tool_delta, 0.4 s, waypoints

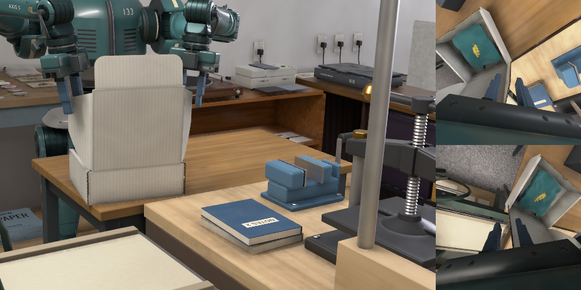R -304 335 1470, 16 99 -1, 41 -6 91, 31. L -54 338 1583, -8 99 -13, 96 5 -26, 31. Base. Camera 561, 1 27 96, 100 -4 0

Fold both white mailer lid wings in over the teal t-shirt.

R500500500500500500495 L500500500500500500495
